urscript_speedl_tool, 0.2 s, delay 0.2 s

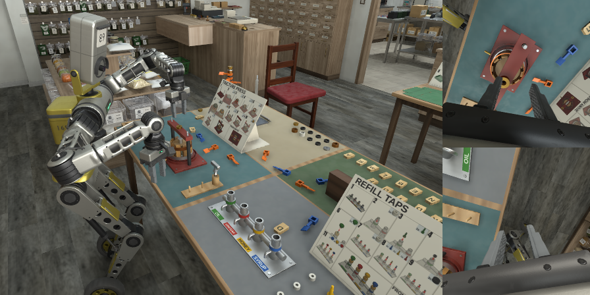R -223 635 948, 0 100 0, -49 0 -87, 38. L -200 588 1414, 0 100 0, 69 0 73, 50. Base. Camera 817, 0 48 88, 100 0 0

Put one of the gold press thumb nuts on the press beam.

speedl(in_tool([0.000, 0.000, 0.000, 0.00, 0.00, 0.00]), a=5) # right
rq_move(166) # right
speedl(in_tool([0.113, 0.117, 0.003, 0.01, -0.01, -0.65]), a=5) # left
rq_move(140) # left
set_base([0.000, 0.000, 0.00])
